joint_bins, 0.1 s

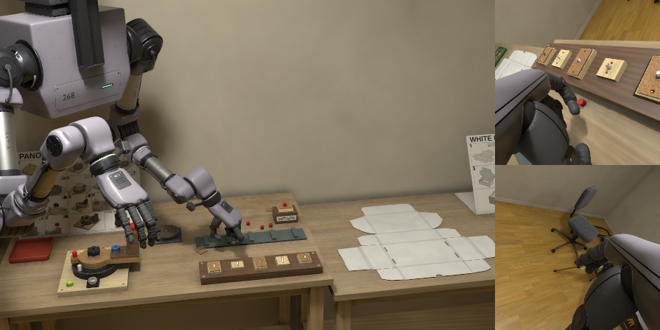R joints 19 17 123 -164 104 -171, 488 -203 1243, 0 0 -100, 100 0 0, 96, tips 15 -12 123, 26 105 124, 5 106 125, -16 106 122, -40 102 103. L joints -32 3 100 -19 -41 32, 252 325 891, -11 4 -99, -94 -34 9, 23, tips 16 -20 109, 23 -72 109, 5 -44 74, -11 -40 66, -27 -38 59. Torso joints 783. Base. Camera 1451 -933 1879, -61 69 -38, 76 65 -2

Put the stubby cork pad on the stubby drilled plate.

128 128 128 128 128 128 255 128 128 128 128 128 128 128 128 128 128 128 128 128 128 128 119 127 132 134 136 112 60 128 128 128 128 128 128 128 128 128 128 128 128 128 128 128 128 128 128 128
